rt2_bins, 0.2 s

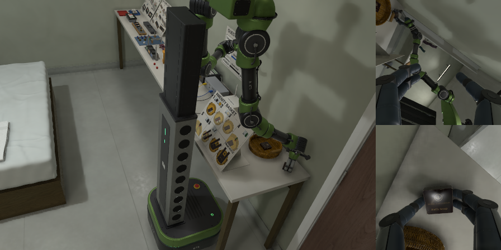R 480 -309 18, 0 0 -100, -76 -65 0, 50, tips 0 -33 145, 12 34 146, -12 34 146. L 441 245 480, 4 -100 -1, 49 1 87, 69, tips 0 43 145, 12 -43 147, -12 -43 147. Base. Camera -612 -1136 1208, 35 70 -62, 92 -38 8

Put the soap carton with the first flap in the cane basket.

0 128 128 128 128 128 128 192 128 131 127 128 124 127 128 124 127 128 128 128 128 128 128 114 128 128 128 128 128 128 128 128 128 128 128 128
